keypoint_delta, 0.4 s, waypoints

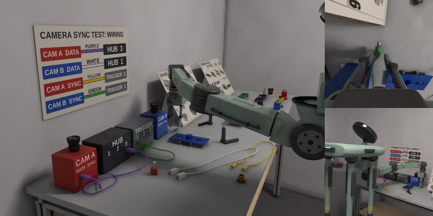R 63 425 1374, 0 100 0, 92 0 -40, 28. Base. Camera 1330, 0 25 97, 100 0 0

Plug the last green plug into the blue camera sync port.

R499525499499500498501500502
